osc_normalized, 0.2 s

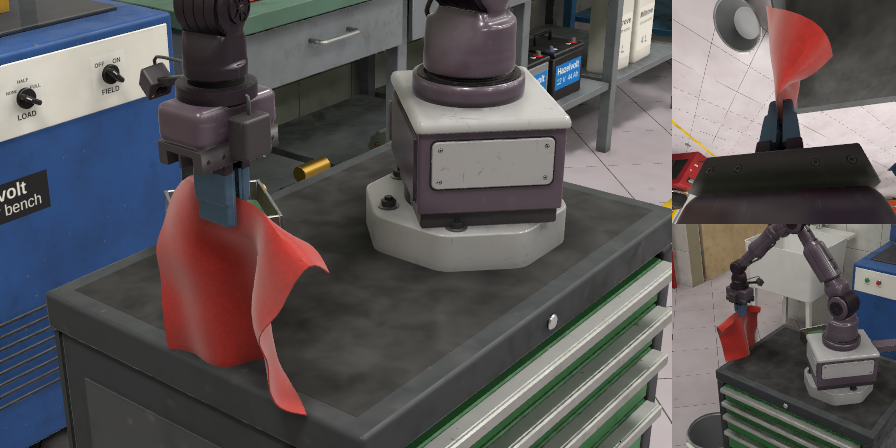R 283 310 1039, 0 0 -100, -70 -71 0, 3. Camera 262 1233 1426, -8 -91 -40, -100 9 -1

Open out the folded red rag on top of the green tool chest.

[0.000, 0.000, 0.000, 0.000, 0.000, 0.000, 0.88]
